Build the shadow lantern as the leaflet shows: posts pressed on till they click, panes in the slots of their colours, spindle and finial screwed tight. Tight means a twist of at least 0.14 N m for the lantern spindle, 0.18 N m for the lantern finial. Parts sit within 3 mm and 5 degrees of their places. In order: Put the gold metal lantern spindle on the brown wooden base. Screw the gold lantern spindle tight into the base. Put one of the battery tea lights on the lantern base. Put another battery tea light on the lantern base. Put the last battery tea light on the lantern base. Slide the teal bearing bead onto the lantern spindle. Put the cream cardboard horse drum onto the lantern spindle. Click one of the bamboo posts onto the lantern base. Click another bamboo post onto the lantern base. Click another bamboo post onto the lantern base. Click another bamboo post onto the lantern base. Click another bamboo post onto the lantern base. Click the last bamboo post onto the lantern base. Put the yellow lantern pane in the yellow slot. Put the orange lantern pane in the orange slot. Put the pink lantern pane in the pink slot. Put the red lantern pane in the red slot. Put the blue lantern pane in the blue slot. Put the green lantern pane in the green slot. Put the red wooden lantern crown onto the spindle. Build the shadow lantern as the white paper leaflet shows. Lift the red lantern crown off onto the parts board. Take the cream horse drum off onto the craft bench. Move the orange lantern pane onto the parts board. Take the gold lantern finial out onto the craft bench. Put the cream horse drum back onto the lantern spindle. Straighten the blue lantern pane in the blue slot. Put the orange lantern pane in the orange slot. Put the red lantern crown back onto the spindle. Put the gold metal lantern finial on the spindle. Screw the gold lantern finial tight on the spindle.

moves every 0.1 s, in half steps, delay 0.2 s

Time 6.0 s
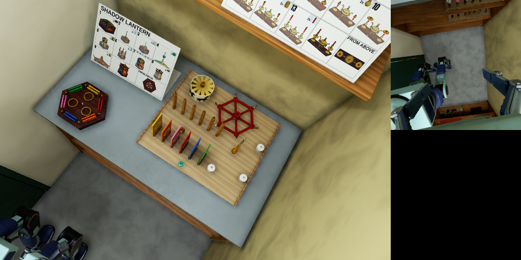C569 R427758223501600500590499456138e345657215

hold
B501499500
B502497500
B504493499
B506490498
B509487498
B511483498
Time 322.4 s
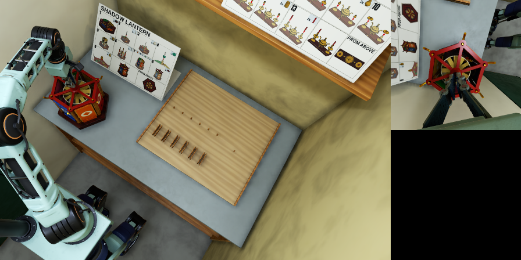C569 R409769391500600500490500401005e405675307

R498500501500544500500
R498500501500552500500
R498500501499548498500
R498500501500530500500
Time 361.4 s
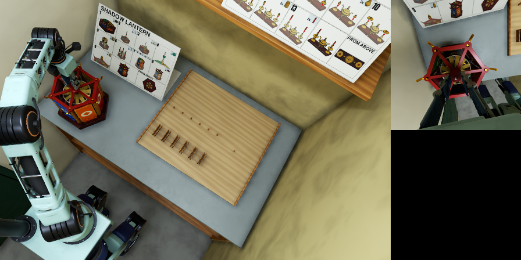C569 R409770391500600500578500437030e414673308

R499500498502600499500
R502500499499582498500
R500498500499562498500e477506501
R500498500499550498500
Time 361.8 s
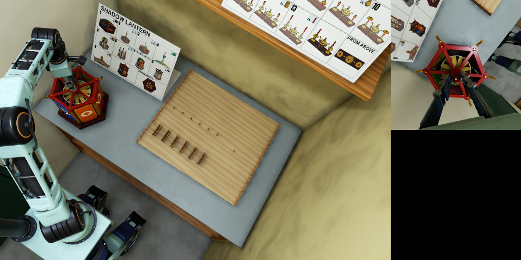C569 R409770391500600500516500401030e410674307

R497498500500534500500
hold
hold
R500500500500502500500
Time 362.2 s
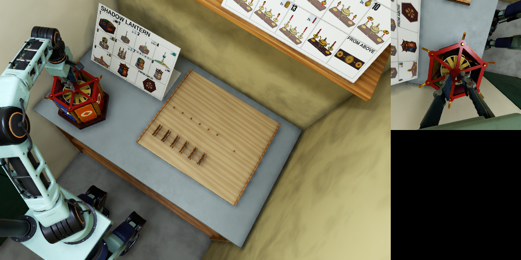C569 R409770391500600500490500401028e407674307

R500500500500524500500
R500500500500544500500
R500500500502550499500
R500500500502548499500
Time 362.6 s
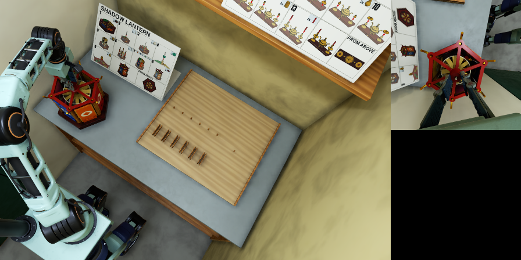C569 R409770391500600500474500404028e406675307

R500500500500530500500
hold
R500500500500504500500
hold
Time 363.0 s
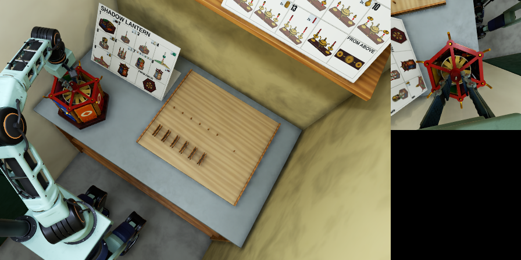C569 R409770391500600500453500412029e405675307

hold
R500502503499524498500
R500502503499548498500
R500500503500554500500
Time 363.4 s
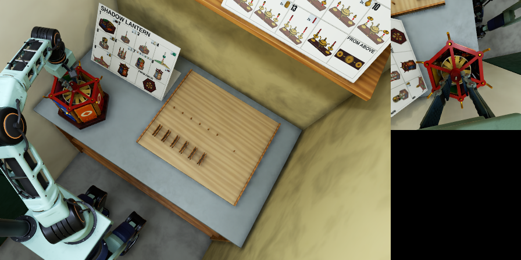C569 R409770391500600500446500416029e404675307

R501500502500546500500
R500500500500528500500
hold
hold
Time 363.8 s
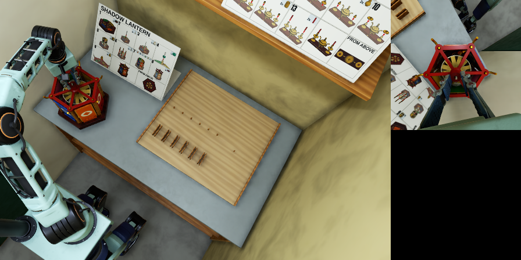C569 R409770391500600499422499438028e402676308

R501500502502524499500
R503500500502548499500
R503500500502552499500
R503500500502548499500
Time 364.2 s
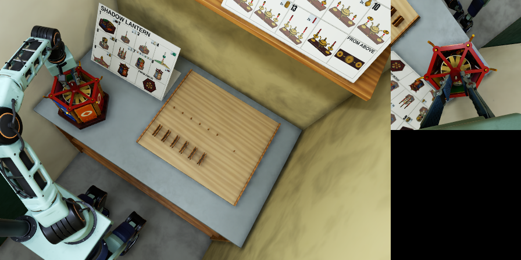C569 R409770391500600500412500452028e401676307

R501500502500530500500
hold
hold
hold
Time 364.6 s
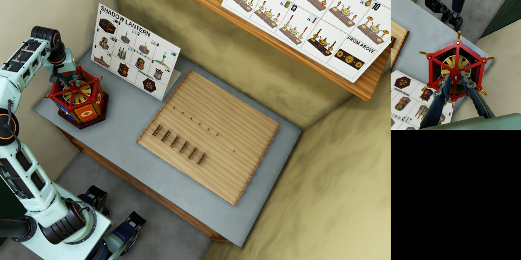C569 R409770391500600500404500473029e400677307

R503500500500524497500
R503500500500548497500
R503500500500552500500e477510501
R503500500500546500500e453526503
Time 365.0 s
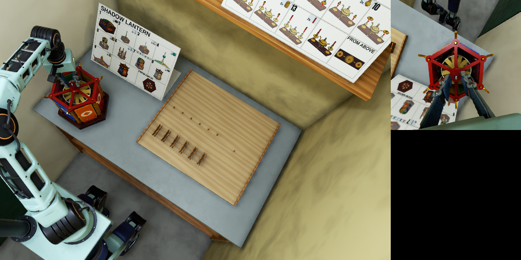C569 R409770391501600500400501490029e398677307

R501500502500528497500
R501500502500510497500e479512500
hold
hold
